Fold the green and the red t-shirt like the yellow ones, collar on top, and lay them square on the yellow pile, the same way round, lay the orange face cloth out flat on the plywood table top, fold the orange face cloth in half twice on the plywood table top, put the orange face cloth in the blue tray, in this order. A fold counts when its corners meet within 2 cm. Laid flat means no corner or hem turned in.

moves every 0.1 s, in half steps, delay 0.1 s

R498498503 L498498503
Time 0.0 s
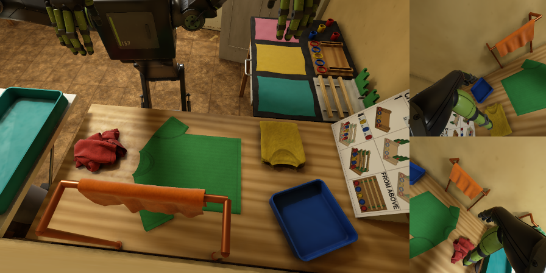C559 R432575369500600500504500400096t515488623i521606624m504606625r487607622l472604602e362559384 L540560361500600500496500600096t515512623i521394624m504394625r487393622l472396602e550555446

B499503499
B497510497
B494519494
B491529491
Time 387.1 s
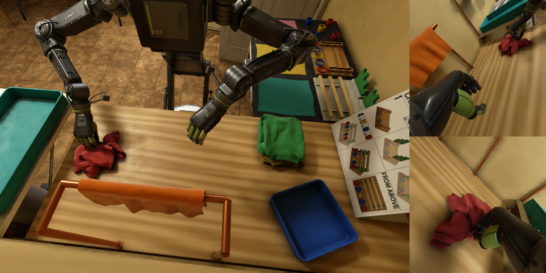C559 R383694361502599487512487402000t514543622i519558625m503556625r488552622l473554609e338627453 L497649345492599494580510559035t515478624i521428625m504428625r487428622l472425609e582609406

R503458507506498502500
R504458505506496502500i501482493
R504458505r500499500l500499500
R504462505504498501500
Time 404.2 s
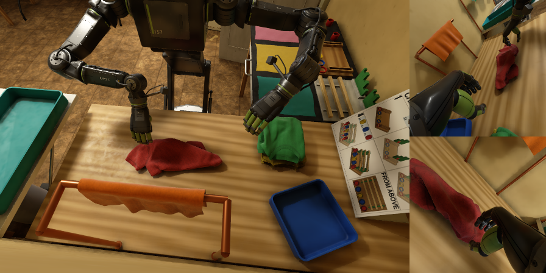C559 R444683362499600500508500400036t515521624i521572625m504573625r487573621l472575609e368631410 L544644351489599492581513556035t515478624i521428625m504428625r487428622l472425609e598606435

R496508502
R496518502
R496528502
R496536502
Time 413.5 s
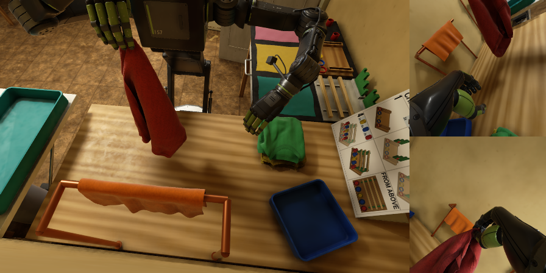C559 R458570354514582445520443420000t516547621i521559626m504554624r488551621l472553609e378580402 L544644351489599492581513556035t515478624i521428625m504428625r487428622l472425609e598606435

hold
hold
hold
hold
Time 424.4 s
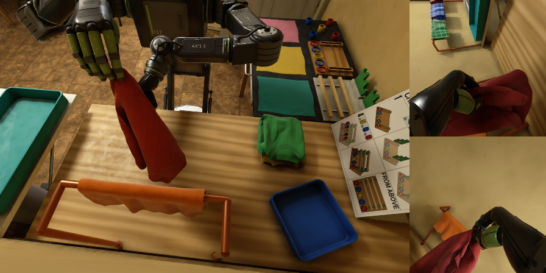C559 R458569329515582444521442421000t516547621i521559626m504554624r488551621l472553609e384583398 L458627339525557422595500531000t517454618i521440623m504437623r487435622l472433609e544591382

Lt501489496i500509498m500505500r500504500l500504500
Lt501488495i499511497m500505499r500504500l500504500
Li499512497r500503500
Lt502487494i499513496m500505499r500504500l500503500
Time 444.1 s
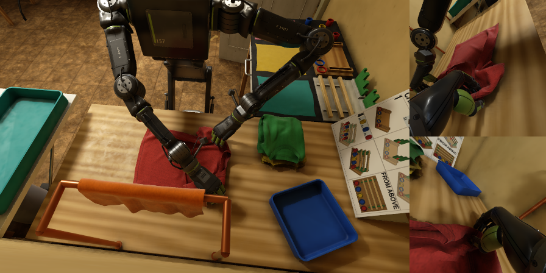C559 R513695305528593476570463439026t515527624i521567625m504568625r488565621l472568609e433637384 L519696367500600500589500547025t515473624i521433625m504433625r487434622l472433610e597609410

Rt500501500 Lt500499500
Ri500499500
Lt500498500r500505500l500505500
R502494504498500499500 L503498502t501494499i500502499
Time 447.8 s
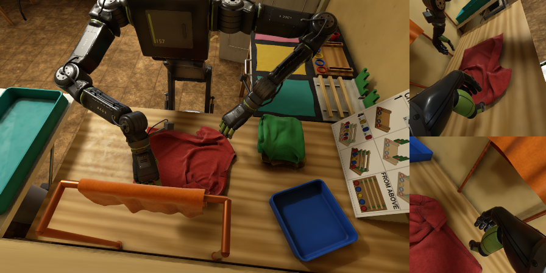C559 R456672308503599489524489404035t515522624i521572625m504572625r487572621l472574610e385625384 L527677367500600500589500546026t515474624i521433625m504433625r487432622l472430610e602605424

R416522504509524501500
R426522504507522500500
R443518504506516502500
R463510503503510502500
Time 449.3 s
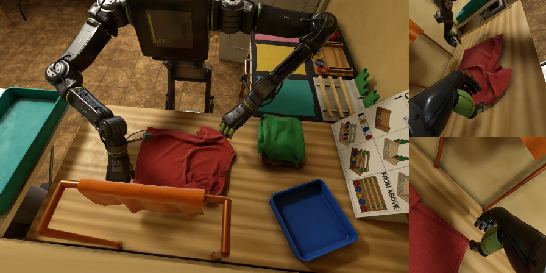C559 R436678309500600496505496400035t515522624i521572625m504572625r487572621l472574610e378626388 L527677367500600500589500546026t515474624i521433625m504433625r487432622l472430610e602604424

L493498468500506500500t500503500i500496500m500497500r500496500l500496500
L491496451500508500500
L491496437500510500500t500504500i500497500m500496500r500496500l500496500e479490436
L488496430500514500500i500498500e474492433
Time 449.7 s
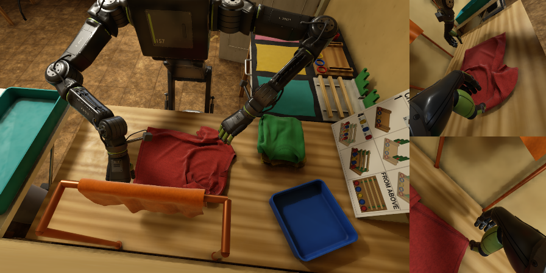C559 R436678309500600496505496400035t515522624i521572625m504572625r487572621l472574610e378626388 L526676356500600501591500541032t515477624i521429625m504430625r487428622l472427610e599603414

L487498432498514499500e468496435
L487498432498514499500e467500437
L488498430500516500500e463500434
L487506432500516500500
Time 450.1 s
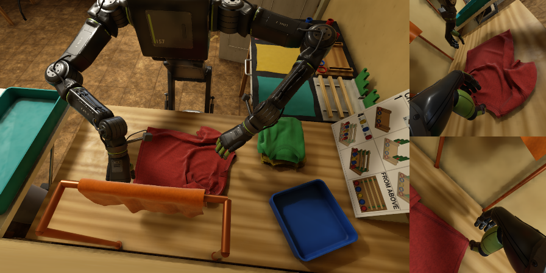C559 R436678309500600496505496400035t515522624i521572625m504572625r487572621l472574610e378626388 L524677340500600501595500530036t514479624i521428625m504428625r487427622l472425610e591603400

L486512433498518499500
L485518435498518499500
L482520436499518502500
L484518450499516502500
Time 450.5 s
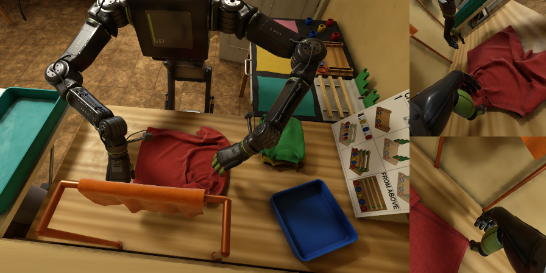C559 R436678309500600496505496400035t515522624i521572625m504572625r487572621l472574610e378626388 L520681325499600501599500517036t515479624i521428625m504428625r487427622l472425610e581608387

L487512466498512499500
L493504485
L497498498
hold
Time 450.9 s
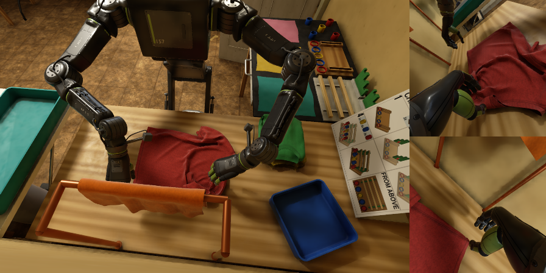C559 R436678309500600496505496400035t515522624i521572625m504572625r487572621l472574610e378626388 L519683320500600500599500511036t515479624i521428625m504428625r487427622l472425610e576610383

hold
L499498502
hold
L499498502
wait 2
R498508503500502500500 L499502502501502496500t500501500i500499500m500499500r500499500l500499500
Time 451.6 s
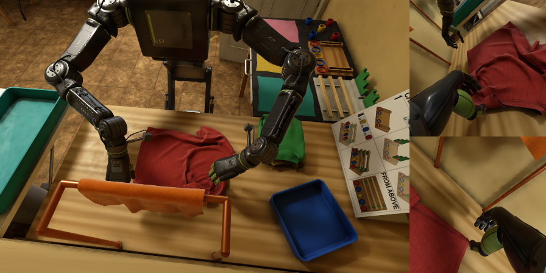C559 R436678309500600496505496400035t515522624i521572625m504572625r487572621l472574610e378626388 L519683320500600500599500512036t515479624i521428625m504428625r487427622l472425610e576610383

R495520504 L500506503501504491500t500504500i500496500m500496500r500496500l500496500
R493536503503504500500 L498510506501508488500
R493548503503506500500e510514500 L497516508500510483500t501505500i500495500m500495500r500495500l500495500
R495550504503506500500e512518501 L494518508501510481500m500497500e475490480
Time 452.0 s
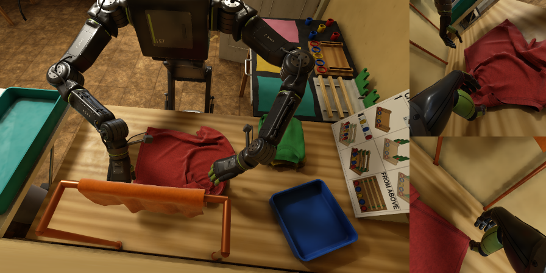C559 R435684309500600498502498400035t515522624i521572625m504572625r487572621l472574610e379629388 L519685321507600501599493507042t514482624i521424625m504424625r487424622l472422610e573610381

R494546505503506500500e513522502 L496518509500510483500t500503500i500497500m500497500r500497500l500497500e475490480
R494538505503506500500 L497514508500510486500
R497526505 L498510506500506490500
R499514504 L499504504499502494500
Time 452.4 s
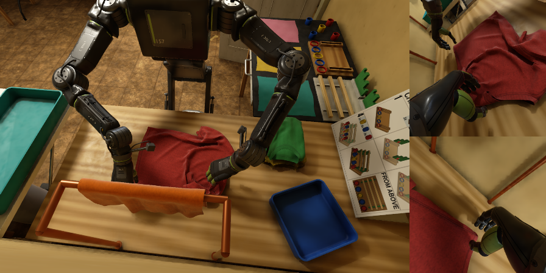C559 R434694310500600500498500400035t515522624i521572625m504572625r487572621l472574610e381633389 L519689322519598500598481500049t515485624i521421625m504421625r487421622l472419610e569608378

hold
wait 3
R499498502
R499500502
R499502502
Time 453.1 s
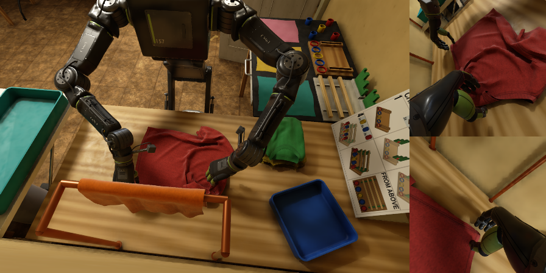C559 R434695310500600500498500400035t515522624i521572625m504572625r487572621l472574610e381633389 L519690322520598500598480500049t515485624i521421625m504421625r487420622l472418610e569608378

R499504502
R499506502
R498506503
R499504504
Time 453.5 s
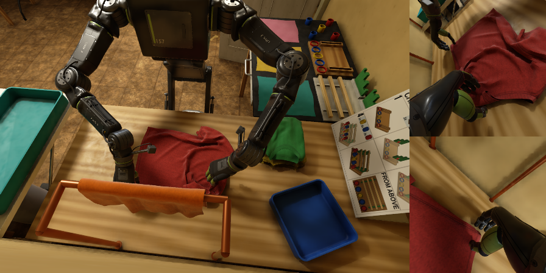C559 R434697310500600500498500400035t515522624i521572625m504572625r487572621l472574610e382634389 L519690322520598500598480500049t515485624i521421625m504421625r487420622l472418610e569608378

R499504502 L498498503
R499504502r500497500l500497500
R499504502t501505500i500498500m500499500r500494500l500495500
R500504503t500502500m500497500r500498500l500498500
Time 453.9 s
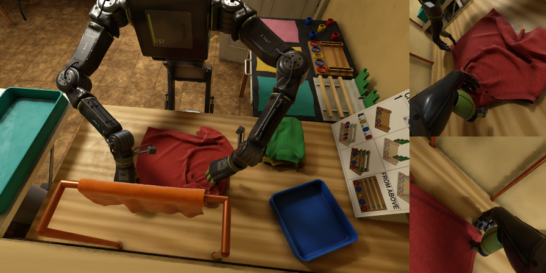C559 R434698310500600500498500400035t515522624i521572625m504572625r487571621l472573610e382635389 L519690322520598500598480500049t515485624i521421625m504421625r487420622l472418610e569608378

R500506503t501506499i500497499m500498499r500497500l500497500
Rt500503500i500497500m500496500r500499500l500499500
Rt501508499i500496500m500499500r500497500l500497500
Rt502516496i500493498m500497499
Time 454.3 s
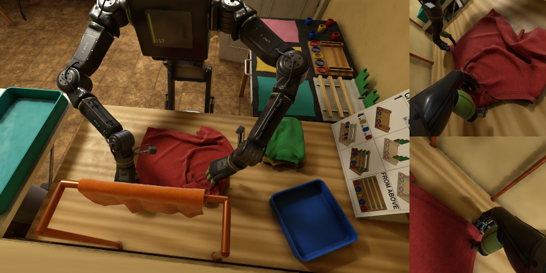C559 R435698310500600500498500400029t514525624i521568625m504569625r487567621l472570610e382635389 L519690322520598500598480500049t515485624i521421625m504421625r487420622l472418610e569608378

R496506502500502500500t503524493i499488497m500494498r500497500l500497500
Rt503521493i499489497m500494498r500497500l500497500
Rm500495499r500497500l500497500
Rt501506498i500495499m500497500r500497500l501496500
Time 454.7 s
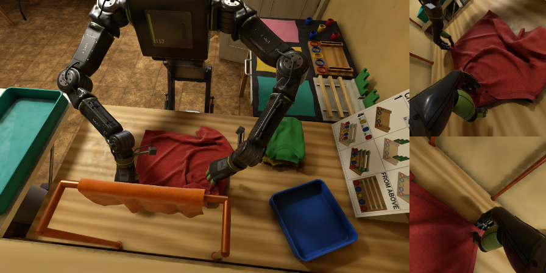C559 R435699310500600500498500400003t517543619i520559623m504563623r487564621l472566610e382635389 L519690322520598500598480500049t515485624i521421625m504421625r487420622l472418610e569608378

R498502503t500503500i500496500r500497500
R498504503t500500501i500498500m500499501r500497500l500497500
Rt499498502r500497500l500497500
R498506503t499496502i500500501m500500501r500497500
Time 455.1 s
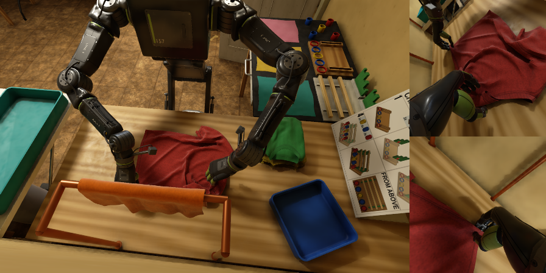C559 R435699310501600500498500400003t516543621i520559624m504562624r488560622l472562610e382635389 L519690322520598500598480500049t515485624i521421625m504421625r487420622l472418610e569608378

Rt499495502i500501501l500498500
Rt499495502
Rr500499500l500498500
Rt500497501i501500500r500499500
Rt500502500i500497500m500498500
Rt501509497i500494498m500496499
Rt502519492i499489496m500493498
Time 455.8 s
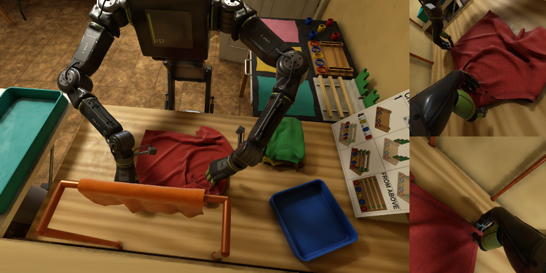C559 R435699309501600499498499400002t516542622i521558624m504560624r488557621l472559610e382635389 L519690322520598500598480500049t515485624i521421625m504421625r487420622l472418610e569608378

Rt502521491i499487495m500493498r500498500l500499500
Rt502520490
R497506505t503521490i500486495l500498500
Ri500485495m501493498r500498500
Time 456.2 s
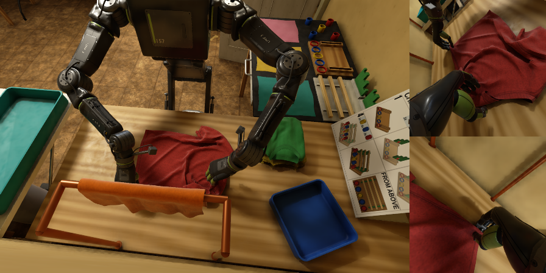C559 R435699310501600499498499400000t516543621i520559625m504558624r488555621l472557610e382635389 L519690322520598500598480500049t515485624i521421625m504421625r487420622l472418610e569608378

hold
Rt502522489i499484494m501493497l500499500
Ri499484494m500493497r500499500l500498500
Rr500499500
hold
Rt503523489i500483494r500499500 L499498502
L499504502
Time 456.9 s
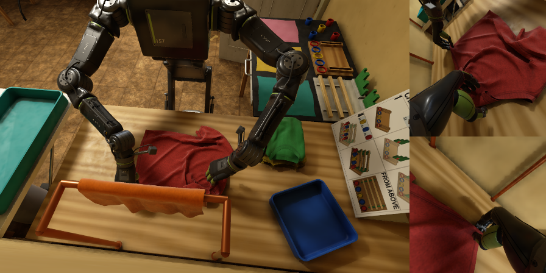C559 R435699309501600499498499400000t516543622i519558625m504557625r488553622l472555610e382635389 L519690322520598500598480500049t515485624i521421625m504421625r487420622l472418610e569608378

L499512502
Rt503524489m500492497r500499500l500499500 L502522501501502498500
L506524499
Rt503524488i500483493 L514516498
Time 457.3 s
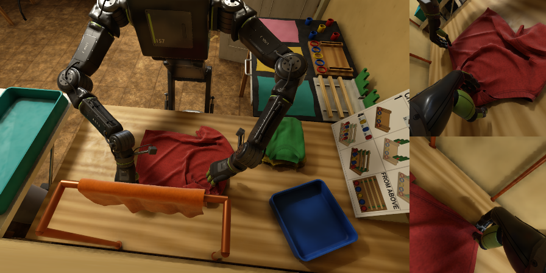C559 R435698310501600499498499400000t515543622i519558625m503556625r488552622l472554610e382635389 L520694322521598500598479499049t515485624i521421625m504421625r487420622l472418610e568611377

Ri500482493r500499500 L525504496
Rt503525488l500499500 L530500497
R495508504 L531498498
L530496499
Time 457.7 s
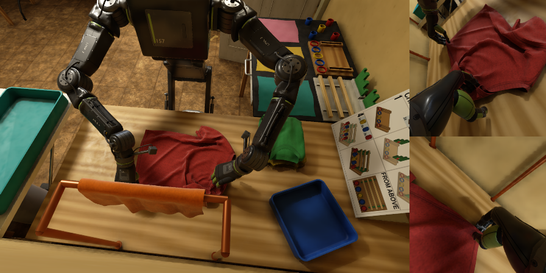C559 R435698310501600499498499400000t515543622i519558626m503556625r488551622l472553610e382635389 L526695321521598500598479499049t515485624i521421625m504421625r487420622l472418610e570612379

L530496499
Rm501492496 L528496498
L528494498
L528494498e505494503
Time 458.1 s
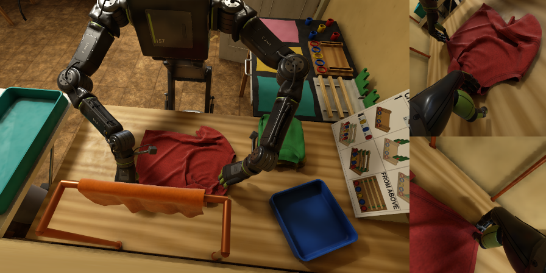C559 R435698310501600499498499400000t515543623i519558626m503556625r488551622l472553610e382635389 L533695320521598500598479499049t515485624i521421625m504421625r487420622l472418610e572613380

L531494498
L530494497
L530494497
L525488496500498500500
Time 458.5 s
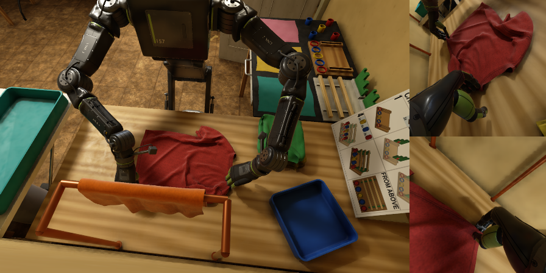C559 R435698310501600499498499400000t515543623i519558626m503556625r488551622l472553610e382635389 L540694319521598500598479499049t515485624i521421625m504421625r487420622l472418610e573612381

L520478497499496502500
L511470495500494503500
L505468496499494504500
Ri501481492 L502468497498492506500
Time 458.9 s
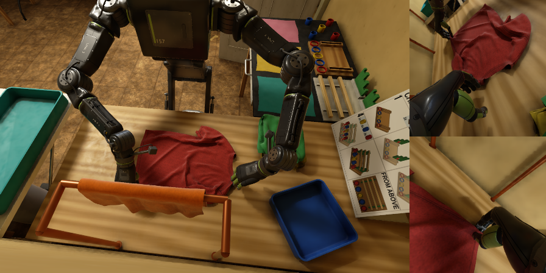C559 R435698309501600499498499400000t515543623i519558626m503556625r488551622l472553610e382635389 L543689318518598501598482503049t515485624i521421625m504421625r487420622l472418610e575611383

L501468498501492506500
L498472499501494506500
L497478500
L499488502499498502500
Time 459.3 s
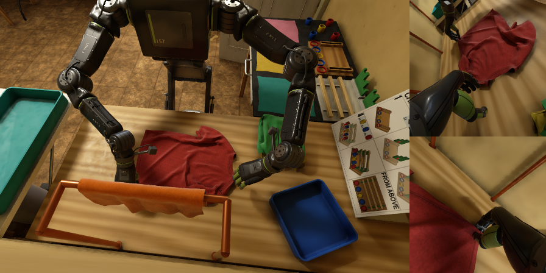C559 R435698309501600499498499400000t515543623i519558626m503556625r488551622l472553610e382635389 L543683318514599501599485507049t515485624i521421625m504421625r487420622l472418610e577609384

hold
hold
hold
L488494496500492500500m500501500r500501500
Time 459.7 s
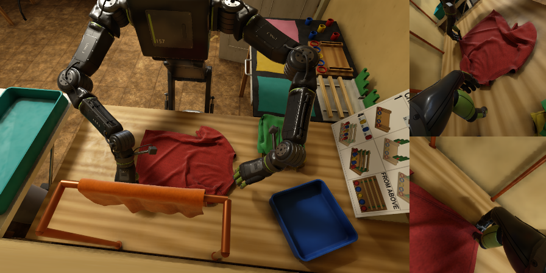C559 R435698309501600499498499400000t515543623i519558626m503556625r488551622l472553610e382635389 L543683318514599501599486508049t515485624i521421625m504421625r487420622l472418610e578609384

L479488492500484503500t500499500m500501500r500502500l500502500e495488494
L469486488499478504500t501494500i500503500e495486494
L463486486499470504500t500497500m500503500r500503500l500503500e498490499
L459486485499468504500t500494500i500503500m500502500
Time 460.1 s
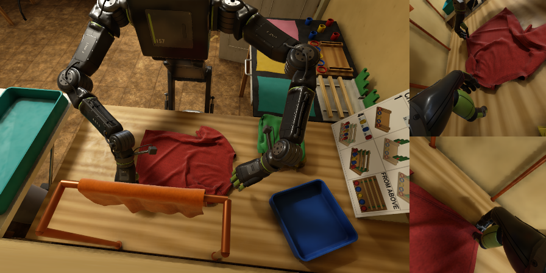C559 R435698309501600499498499400000t515543623i519558626m503556625r488551622l472553610e382635389 L537681315511599504596488524044t515482624i521423625m504422625r487422622l472420610e577607384

L459484485497468505500t500500501i500502500m500503500l500502500
L459486485497466505500t500496500i500502500m500501500
L459490485498466503500t500501500i500500501r500501499
L457492484498468503500i500501500m500501500
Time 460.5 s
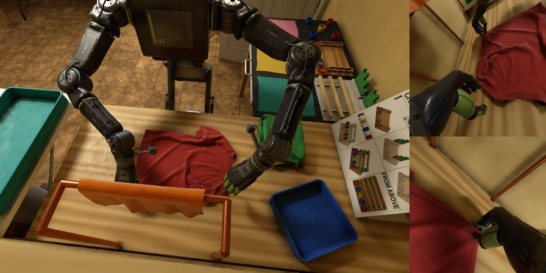C559 R435698309501600499498499400000t515543623i519558626m503556625r488551622l472553610e382635389 L529678312507600504588492548039t515479624i521425625m504424625r487424622l472422610e577604383

L460494484498466503500
L458496483498466503500
L457498484496466502500l501501500e474474479
L457500484496466502500
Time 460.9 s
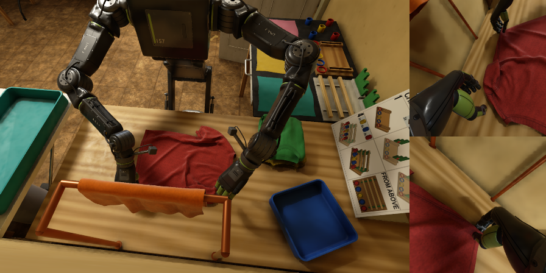C559 R435698309501600499498499400000t515543623i519558626m503556625r488551622l472553610e382635389 L520678308504600504573495568040t515481624i521426625m504425625r487425621l472422610e573600380

L457502484496466502500
L454504485499468502500e463488476
L454504485499468502500e462492478
L457508484497466500500e462500478
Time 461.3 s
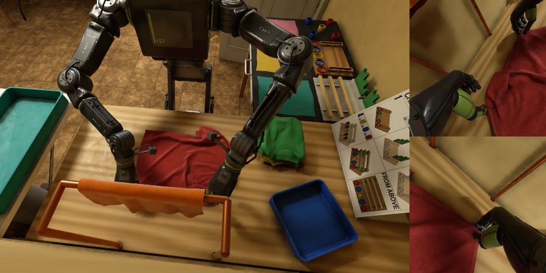C559 R435698309501600499498499400000t515543623i519558626m503556625r488551622l472553610e382635389 L510680304502600503554497584040t515481624i521426625m504425625r487425621l473423610e565596375

L457508484496466502500e464508479
L459514485496466502500e464520479
L462522488497466500500
L471536492499468502500
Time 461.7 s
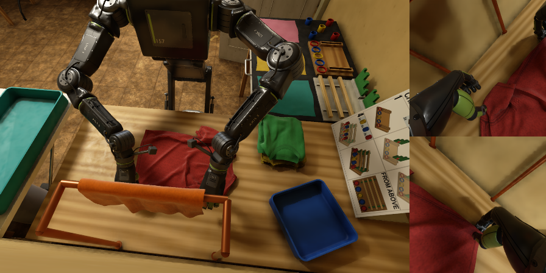C559 R435698309501600499498499400000t515543623i519558626m503556625r488551622l472553610e382635389 L502683300500600501531499595040t515481624i521426625m504425625r487425621l473423610e557599371

L482546494499472502500
L490546497498480499500
L493536500498490499500
L496520502
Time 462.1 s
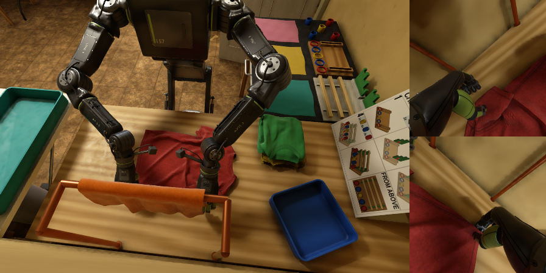C559 R435698309501600499498499400000t515543623i519558626m503556625r488551622l472553610e382635389 L499693299500600501517499599040t515481624i521426625m504425625r487425621l473423610e552606369

hold
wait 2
L500500503
L500502503
L499504502
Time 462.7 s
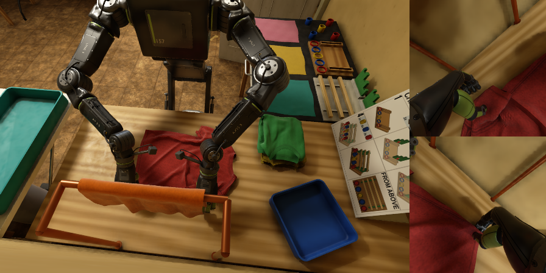C559 R435698309501600499498499400000t515543623i519558626m503556625r488551622l472553610e382635389 L499694300500600500517500599040t515481624i521426625m504425625r487425621l473423610e552607369

L499504502
L499504502
L499504502
L499504502
